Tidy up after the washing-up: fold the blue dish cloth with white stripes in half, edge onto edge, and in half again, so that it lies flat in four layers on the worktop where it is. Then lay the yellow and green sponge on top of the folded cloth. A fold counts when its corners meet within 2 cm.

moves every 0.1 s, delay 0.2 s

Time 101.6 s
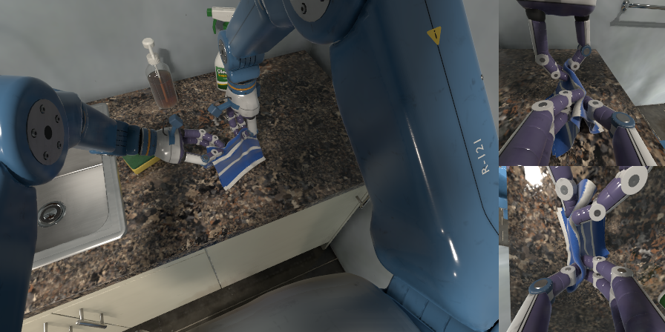C555 R497628365500600500440500580000t500494646i512506647m488506647e522516302 L480629352588543520523500403000t500506646i512495647m488494648e445542284

R503476488499509500500 L500476493
R502486493499506500500 L501486495500501498500
hold
R500499499 L502499498
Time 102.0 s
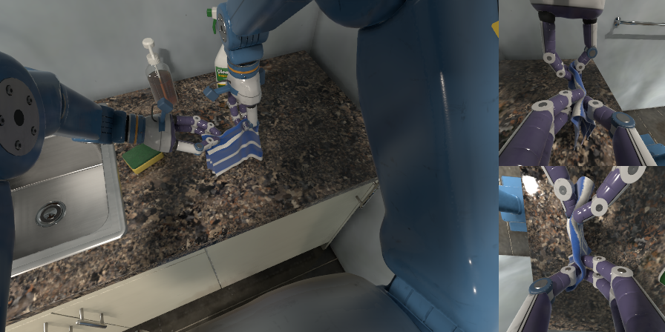C555 R498615361501600501452500588000t500494646i512506647m488506647e524509294 L479616351590540520522500402000t500506646i512495647m488494648e446534281

hold
hold
hold
L502498497
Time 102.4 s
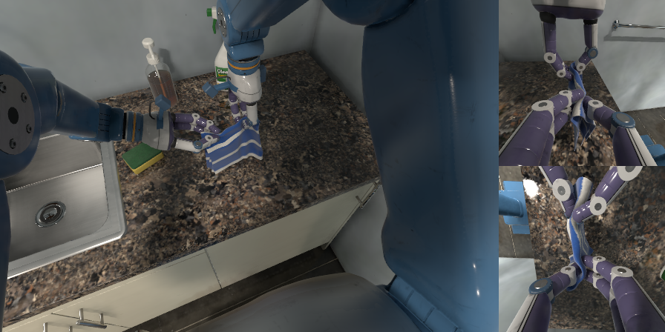C555 R498614360501600500455500589000t500494646i512506647m488506647e525508292 L479615350590539519521500402000t500506646i512495647m488494648e446533280

hold
hold
hold
hold
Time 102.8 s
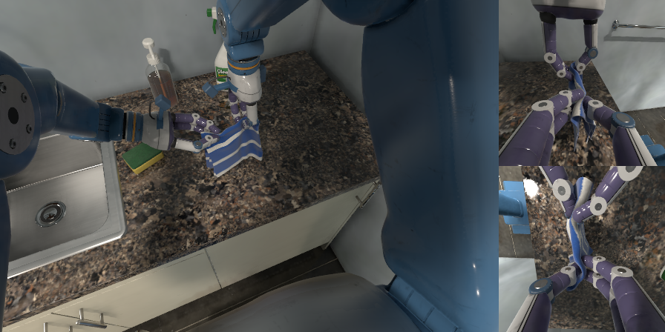C555 R498614360501600500454500589000t500494646i512506647m488506647e524508293 L479615350590539519521500402000t500506646i512495647m488494648e446533280

hold
hold
hold
hold
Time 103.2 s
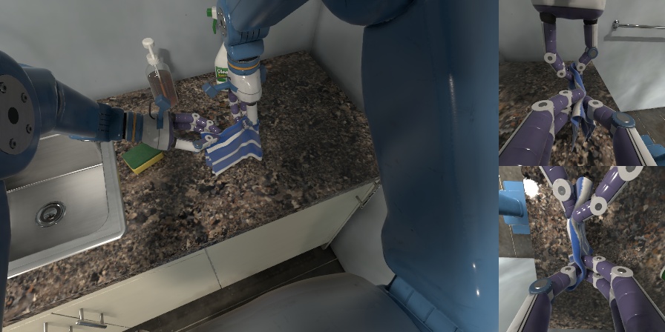C555 R498614360501600500454500589000t500494646i512506647m488506647e524508293 L479615350590539519521500402000t500506646i512495647m488494648e446533280

hold
hold
hold
hold
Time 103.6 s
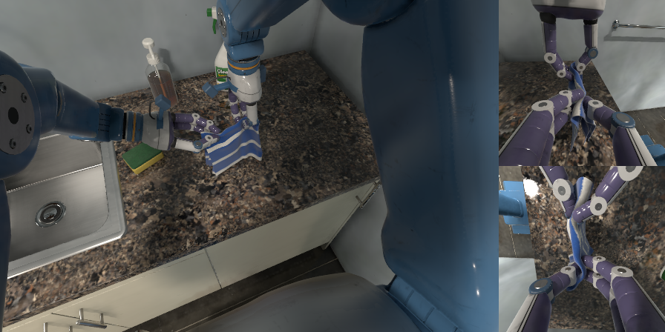C555 R498614360501600500454500589000t500494646i512506647m488506647e524508293 L479615350590539519521500402000t500506646i512495647m488494648e446533280

hold
hold
hold
hold
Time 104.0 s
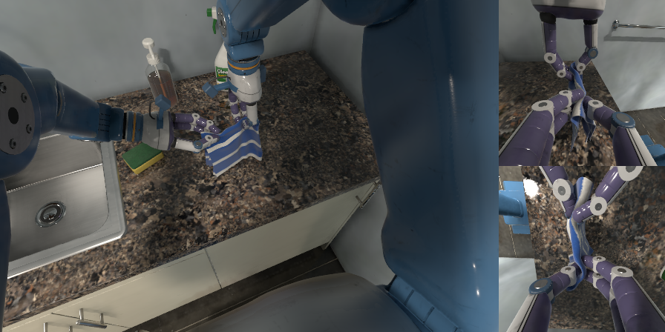C555 R498614360501600500454500589000t500494646i512506647m488506647e524508293 L479615350590539519521500402000t500506646i512495647m488494648e446533280

hold
R499505500 L501509500500498500500
R498511503 L499520504500495501500
R494515511 L496523511499493503500
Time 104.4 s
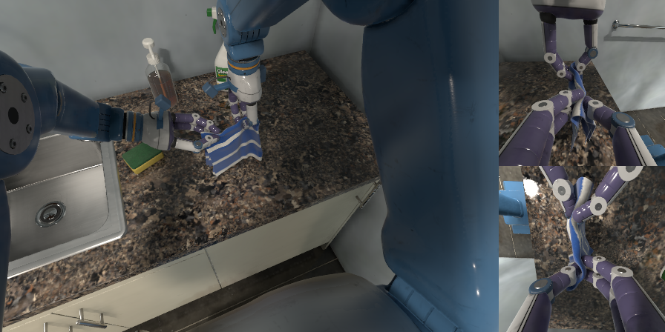C555 R498614360501600500454500589000t500494646i512506647m488506647e524508293 L479615351590539520521500402000t500506646i512495647m488494648e446533280

R491516519 L493520518498493505500
R490516523 L492517521498493506500
R491517524 L492517522498493506500
R491518522 L492517520499494505500
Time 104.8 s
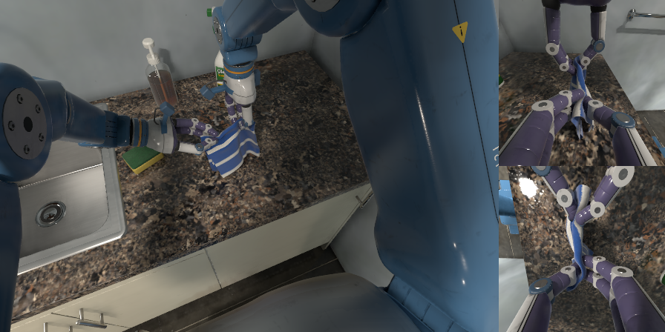C555 R495621367501600500454501589000t500494646i512506647m488506647e523513299 L477625357586543527530499405000t500506646i512495647m488494648e444539283

R492519521 L492517519499494504500
R492519521 L492517519499495503500
R492520520 L492518519499495503500
R492522520 L492518518499495502500
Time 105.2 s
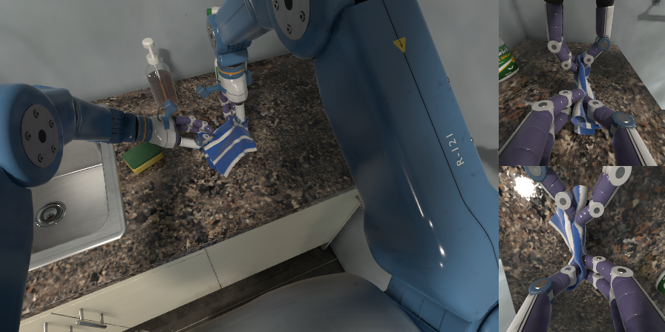C555 R491629377501600499455501589000t500494646i512506647m488506647e520524308 L473633367581549533538499408000t500506646i512495647m488494648e442546286

R493522519 L493517517500496501500
R494524516 L493518516500496501500
R496526513500500500500 L493520513499494501500
R497528511 L493520512498493501500
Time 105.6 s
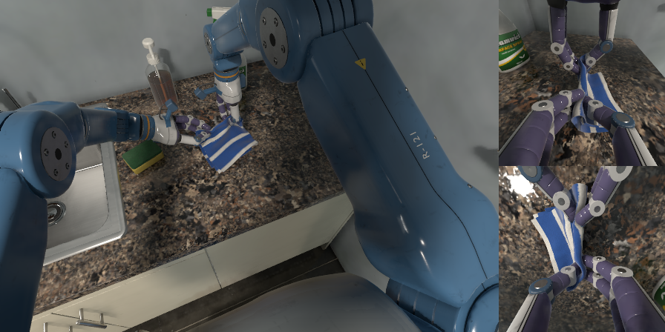C555 R487638386501600499454501589000t500494646i512506647m488506647e518537316 L469641376578551537543499410000t500506646i512495647m488494648e438557288

R497527510 L494518511498493500500
R499527506 L495515510499493500500
R502523500 L496510505500494500500
R505516491 L499504497500496500500
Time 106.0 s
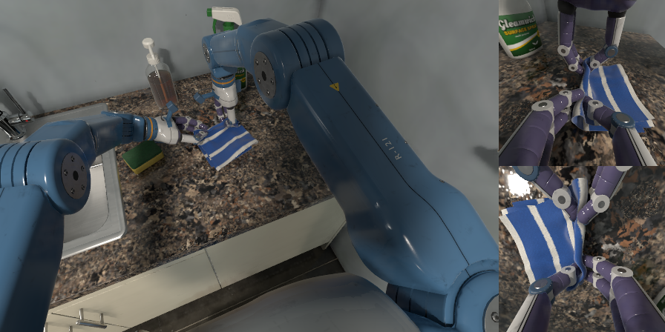C555 R484648394500600500455500589000t500494646i512506647m488506647e517552322 L465650385574553542551497414000t500506646i512495647m488494648e436570289

hold
hold
hold
hold
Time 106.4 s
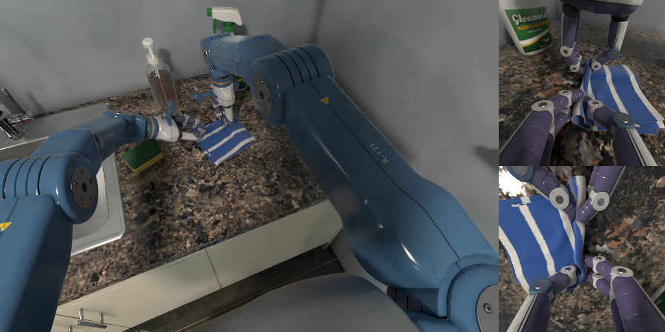C555 R482651399499600503455497589000t500494646i512506647m488506647e517562324 L464652389571553546555498416000t500506646i512495647m488494648e435577289

hold
R510513479496500498500t500526483i500481489m500480489 L503501486t500474483i500519489m500521488
R510512480497500498500t500505494i500500496m500499496 L503500486498499499500t500494493i500502496m500504495
R510512479t500479499i500521500m500521500 L503500486t500517499i500482500m500483499
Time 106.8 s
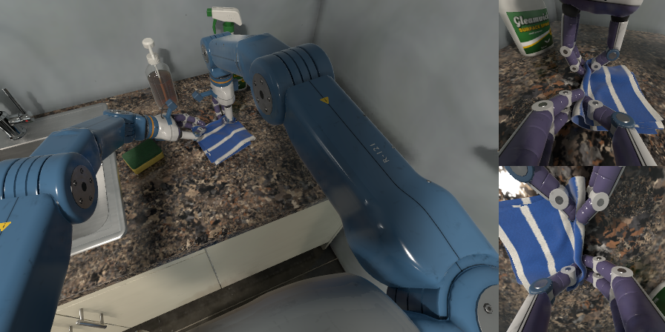C555 R482650399499600504454496589000t500494646i512506647m488506647e517561324 L464651389571553546555499417000t500506646i512495647m488494648e435577289

R510511480497500498500t500473500i500526500m500525500 L503499487498499500500t500524500i500478500m500476499
R510512480497500499500t500468501i500529501m500529501 L502499486498499500500t500528501i500473501m500474500
R509511480497500499500t500483500i500516500m500517500 L502498486499499500500t500515500i500485500m500486500
R509511479497500499500i500507500m500508500 L503497486499499500500t500505500i500493500m500495500
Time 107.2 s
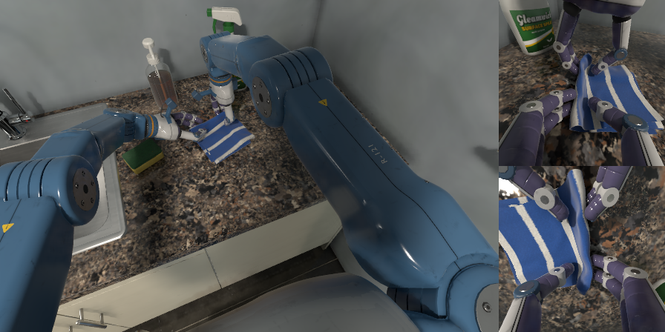C555 R481650401499600505454495589033t500474646i512525647m488524647e517563324 L463651390570554547556498417026t500522645i512480647m488478646e435579289

R510510479498500498500i500501500 L503498486i500499500
R513500479 L499497480498499500500
R517490479 L493491477
R523485475495498498500 L489481474500499499500
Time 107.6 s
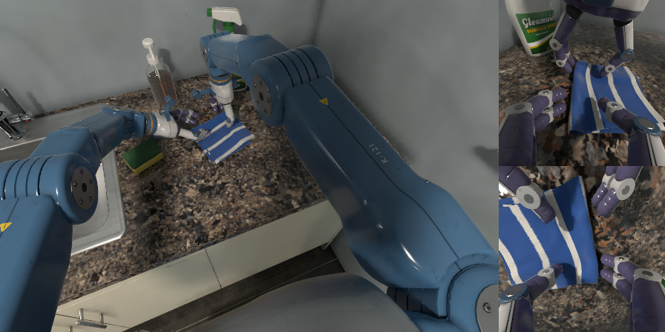C555 R481649402498600508455492589056t500463645i512536647m488535647e517562324 L462650391569554547557498418046t500532645i512469646m488469646e435578289

R530485468495496498500 L486480469500500499500
R534490463494495498500 L486481464500502498500
R535498461494495497500 L488486455500503497500
R530510462494496497500t500501500 L492493449501504496500
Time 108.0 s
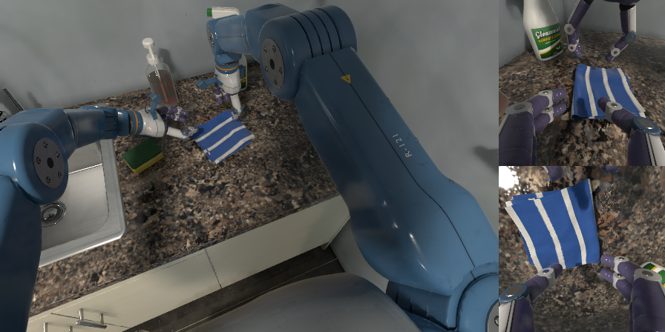C555 R487638399497600508451491587056t500463645i512536647m488535647e520548322 L455641385568553550559501419045t500532645i512469646m488469646e433562288

R521518468495497498500 L493495451502504496500
R512517479 L495495459502504497500
R504509491 L496496468501503497500
L498497479500503498500
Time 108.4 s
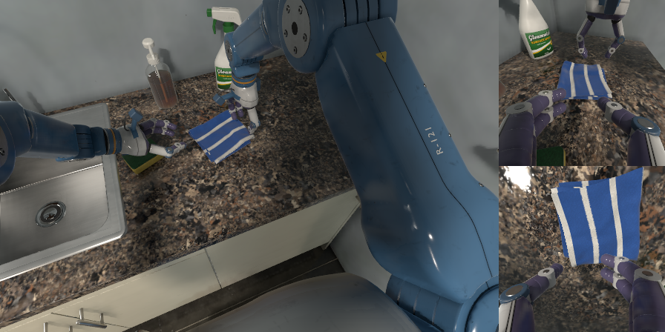C555 R497643386499600502446498584055t500463645i512536647m488535647e525536319 L450638367572548549556501417045t500532645i512469646m488469646e428548284

R501499498 L500498488500502499500
hold
L502499498
hold
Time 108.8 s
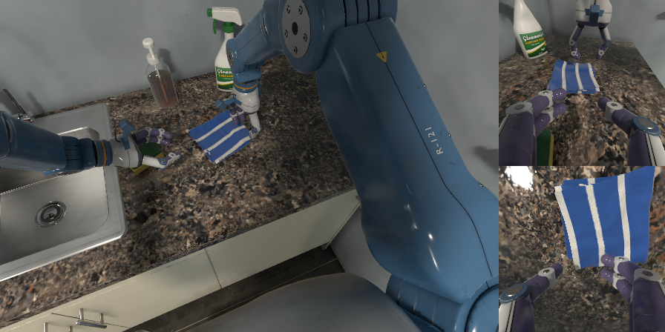C555 R498644385500600502446498584055t500464645i512536647m488535647e525536319 L449637359575547547554500416045t500532645i512469646m488469646e425543281

hold
hold
R500499498
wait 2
R500499497501497500500t500497500i500502500m500503500
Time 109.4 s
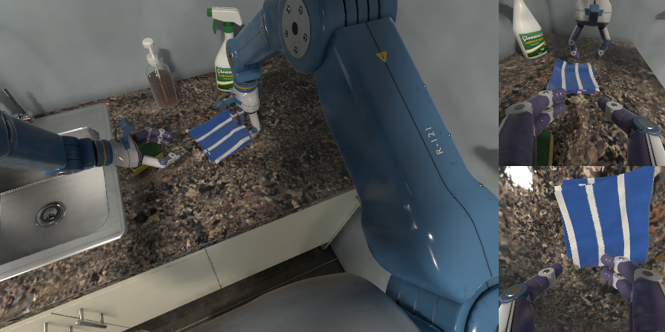C555 R498644385500600502446498584055t500464645i512536647m488535647e525536319 L449637359575547547553500415045t500532645i512469646m488469646e425544281

R500499496501493500500
R499499495500488500500m500502500
R499499493499485501500
R498499493500482501500i500501500
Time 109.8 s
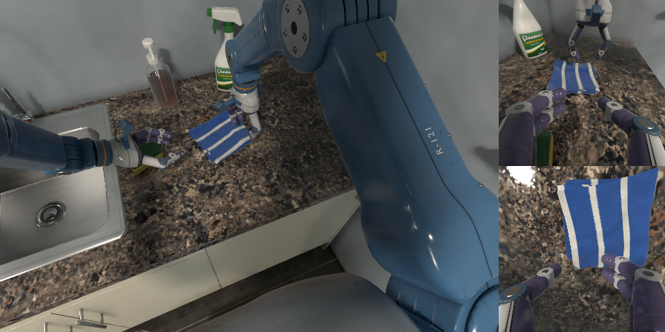C555 R497644385500600502441498581059t500461645i512537647m488538647e524536318 L449637359575547547553500415045t500532645i512469646m488469646e425544281

R498499493500481501500
R497499492500480501500
R498499492500480501500
R498499492500480501500
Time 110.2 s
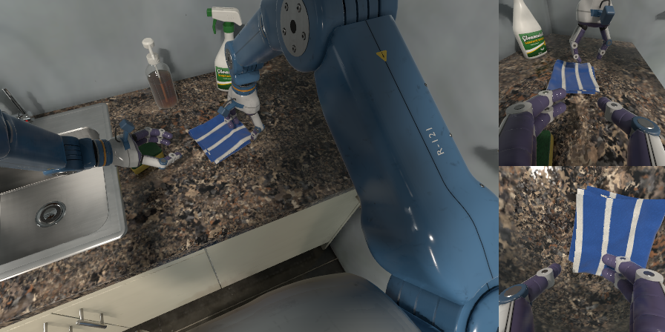C555 R496644383498600501422498563060t500461645i512538647m488538647e524535318 L449637359575547547553500415045t500532645i512469646m488469646e425544281

R498499493500481501500
R497500493500480501500
R497500493500481501500
R498499492500481501500
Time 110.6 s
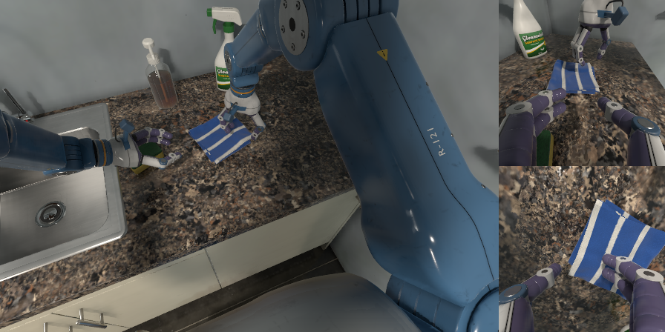C555 R495644381496600501408496538060t500461645i512538647m488538647e523534317 L449637360575547547553500415045t500532645i512469646m488469646e425544281

R498499492500481501500
R498500492501481501500
R497500493501481502500
R497500493501480502500
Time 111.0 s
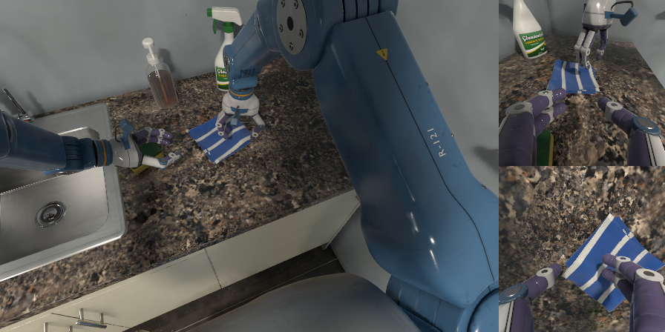C555 R494645378495600499401495511060t500461645i512538647m488538647e523533316 L449637360575547547553500415045t500532645i512469646m488469646e425544281

R498501493500481501500
R498503493500482501500
R498506494500486501500
R499510495501491501500
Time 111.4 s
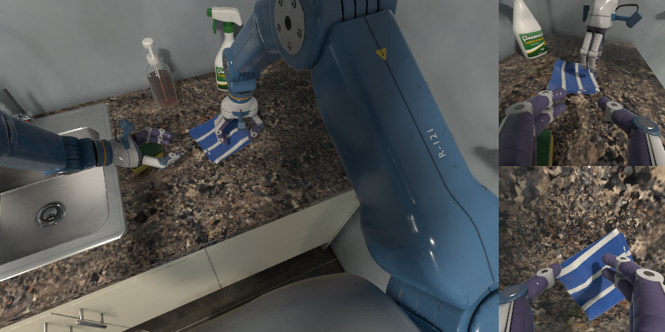C555 R492646376494600499402494483060t500461645i512538647m488538647e522533316 L449637360575547547553500415045t500532645i512469646m488469646e425544281

R500514496
R501515497
R501514498500500500500
R501508498
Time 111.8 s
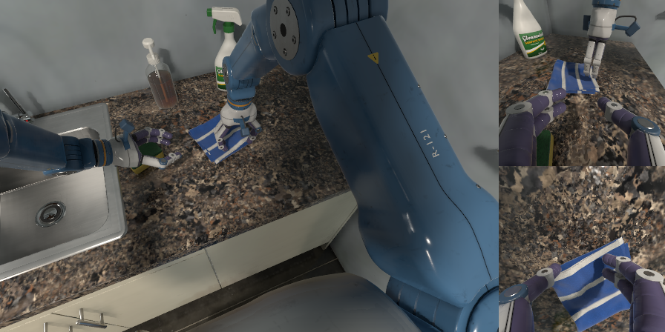C555 R492651375493600499404493472060t500461645i512538647m488538647e521535316 L449637360575547547553500415045t500532645i512469646m488469646e425544281

R500502498t500498500i500503500m500503500
R499499498
R498499497t500495500i500504500m500504500
R498499497500500500500
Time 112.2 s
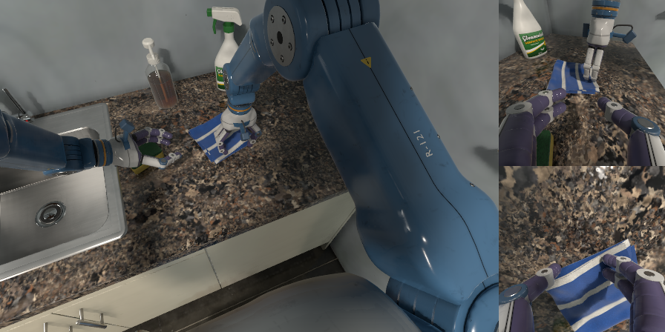C555 R492654375493600499404493472062t500460645i512539647m488539647e521537318 L449637360575547547553500415045t500532645i512469646m488469646e425544281

R498499497t500494500i500505500m500504500
R498499497t500496500
R498499497i500503500m500503500
R499499497500500500500
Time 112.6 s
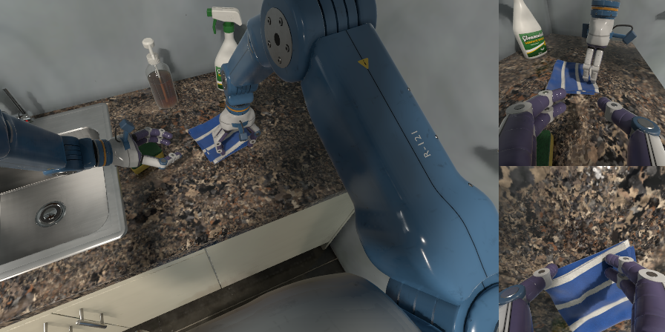C555 R491654375493600498404493472070t500455645i512543647m488542647e520538317 L449637359575547547553500415045t500532645i512469646m488469646e425544281

R500498498
R500493498t500501500
R500487498
R500483497
